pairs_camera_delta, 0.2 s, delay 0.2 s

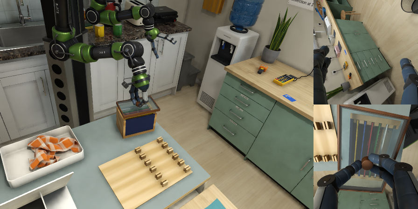R -82 -8 1005, -12 79 60, -63 -53 57, 11, tips 0 -14 144, 12 14 146, -12 14 146. L 50 -334 1340, 67 71 21, -66 45 60, 126, tips 0 75 145, 12 -74 147, -12 -74 147. Base. Camera 779, 12 -79 -60

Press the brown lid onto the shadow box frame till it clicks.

R: position x=-5 y=-3 z=+13 rotation rx=+0.8 ry=-1.6 rz=-1.9 grip=-11 thumb thumb_x=+0 thumb_y=+16 thumb_z=-8 index index_x=+0 index_y=-15 index_z=-6 middle middle_x=+0 middle_y=-14 middle_z=-6 | L: position x=+0 y=+0 z=+0 index index_x=+0 index_y=+0 index_z=+0 middle middle_x=+0 middle_y=+0 middle_z=+0 | base forward=+0 left=+0 turn_left=+0.0
